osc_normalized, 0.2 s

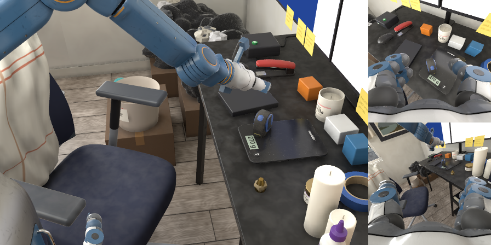R 387 -94 239, 42 90 -7, 84 -42 -36, 115, tips 0 -72 116, 15 70 117, -15 70 117. L 691 373 226, 68 51 -53, 60 -80 0, 66, tips 0 45 116, 15 -44 117, -15 -44 117. Camera 443 -481 759, 7 80 -60, 99 -12 -4

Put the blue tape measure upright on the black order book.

[0.001, 0.002, -0.152, 0.000, 0.000, 0.000, -1.00, 0.000, 0.000, 0.000, 0.000, 0.000, 0.000, 0.000, 0.000, 0.000, 0.001, 0.001, -0.154, 0.000, 0.000, 0.000, -0.17, 0.000, 0.000, 0.000, 0.000, 0.000, 0.000, 0.000, 0.000, 0.000]
